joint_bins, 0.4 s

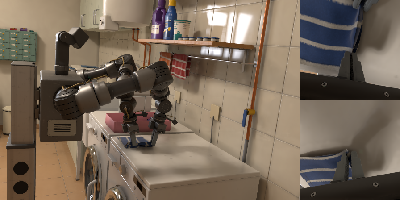R joints 113 8 -122 93 -55 30 -4, 514 -69 881, -14 9 -99, 0 -100 -9, 8. L joints 114 -18 -107 105 -72 7 31, 409 -70 882, 24 9 -97, 0 -100 -9, 3. Torso joints 637. Base. Camera -55 -1429 1375, 36 92 -18, 93 -35 8

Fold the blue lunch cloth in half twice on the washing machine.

133 120 130 124 123 134 131 9 137 138 129 142 136 129 133 12 128 128 128 128
